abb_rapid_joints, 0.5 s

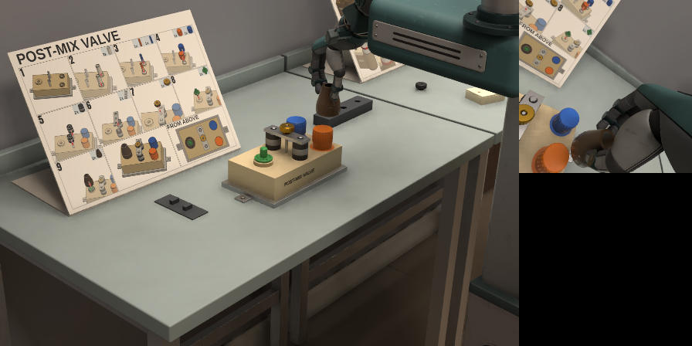R joints 12 53 135 -45 -1, 448 -71 160, 0 -1 -100, 98 -21 0, 29, tips 16 24 124, 21 67 125, 4 69 126. Torso joints 928. Base. Camera -622 1070 731, 67 -60 -43, -67 -75 1
MoveAbsJ [12.5,53.2,134.9,-45.1,-0.6], vmax, fine, tool0;
g_MoveTo 28.9;
Set_thumb [15.6,24.0,124.1];
Set_index [20.9,67.2,124.7];
Set_middle [3.9,68.8,125.7];
Set_torso [928.1];
Set_base [0.0,0.0,0.0];

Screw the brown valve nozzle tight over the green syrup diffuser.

MoveAbsJ [-4.8,50.8,136.9,-44.6,0.0], vmax, fine, tool0;
g_MoveTo 14.2;
Set_thumb [16.4,36.2,121.6];
Set_index [20.8,61.3,123.4];
Set_middle [4.5,62.8,123.9];
